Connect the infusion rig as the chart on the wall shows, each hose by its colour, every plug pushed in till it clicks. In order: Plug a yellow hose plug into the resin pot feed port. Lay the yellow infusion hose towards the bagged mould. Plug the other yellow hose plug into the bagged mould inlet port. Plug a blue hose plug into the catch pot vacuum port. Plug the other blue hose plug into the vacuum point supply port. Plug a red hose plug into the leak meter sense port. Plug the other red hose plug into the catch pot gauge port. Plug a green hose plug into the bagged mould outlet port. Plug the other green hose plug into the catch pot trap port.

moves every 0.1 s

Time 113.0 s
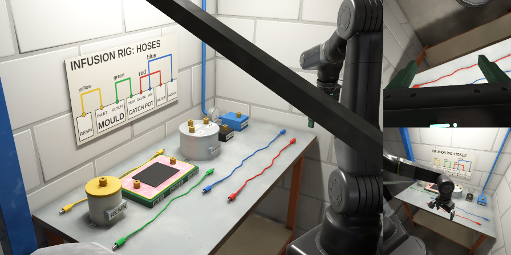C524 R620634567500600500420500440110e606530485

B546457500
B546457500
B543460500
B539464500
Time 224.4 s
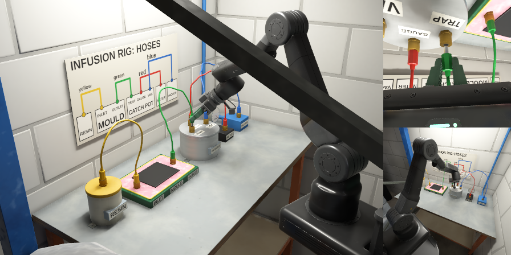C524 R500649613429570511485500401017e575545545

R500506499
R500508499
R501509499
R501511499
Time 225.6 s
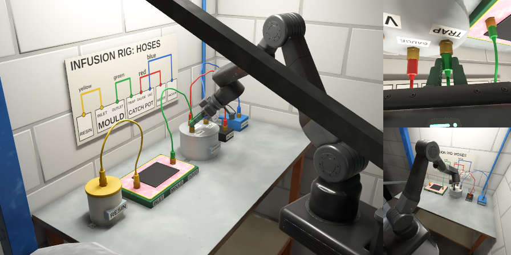C524 R500654613429569511485500401017e574547547

hold
hold
R501496499500501501500
R501499499500500500500
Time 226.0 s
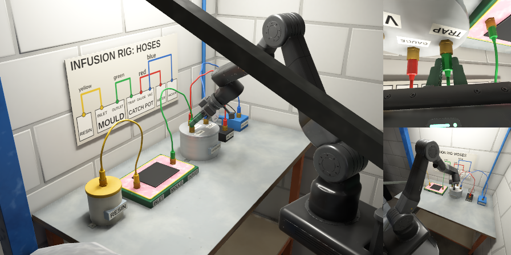C524 R500654613430570511485500401017e574547547

hold
hold
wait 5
R501499499500500500518
hold
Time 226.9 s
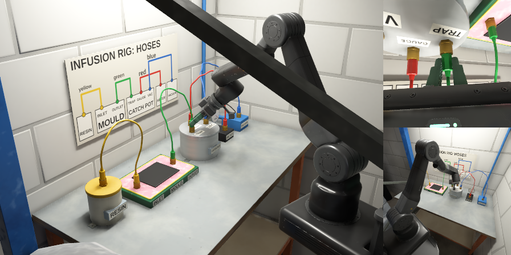C524 R500654613430570511485500401017e574547547

hold
hold
R503499499
R516494497
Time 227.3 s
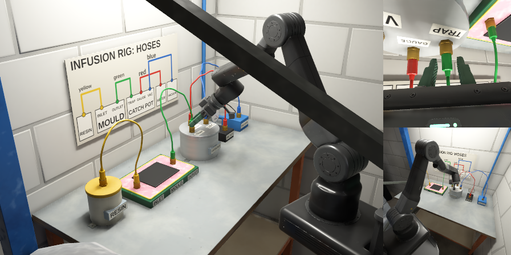C524 R501654612430570511485500401035e574547547

R529487495500500499500
R538478493499500494500
R540471493498500489540
R537463494498500486540
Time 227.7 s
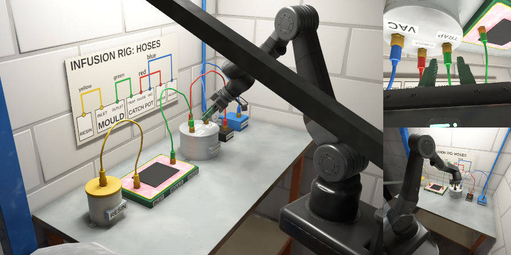C524 R515645610435576510485500401035e583539540

R535460494498500486540
R533463495498500486540
R529473495498500487540
R519492497499500492527
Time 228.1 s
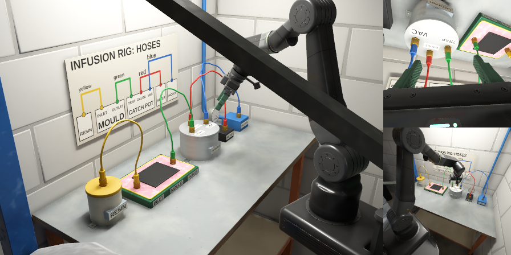C524 R529631608452587507485500401104e590533529

R510507498499500496500
R504509499
hold
hold
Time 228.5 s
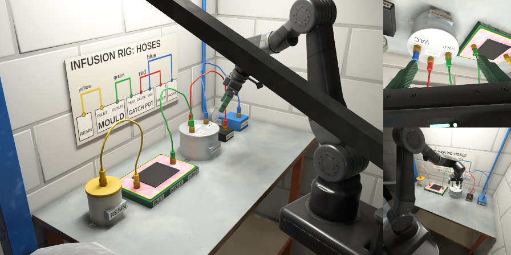C524 R532633608455589506485500401110e590534530

R501499499
hold
hold
hold
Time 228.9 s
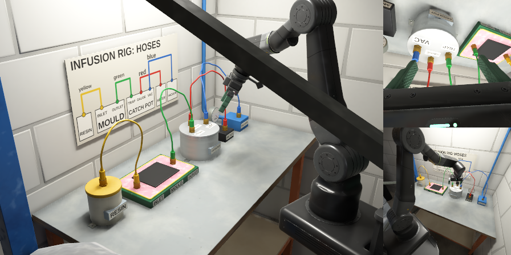C524 R532633608455589506485500401110e590534530

hold
hold
hold
hold
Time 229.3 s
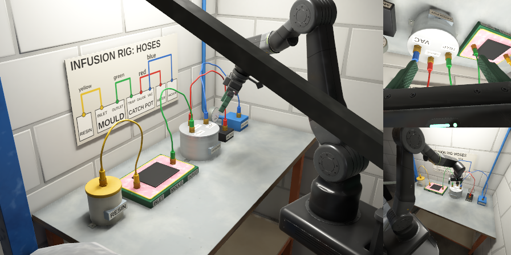C524 R532633608455589506485500401110e590534530

done
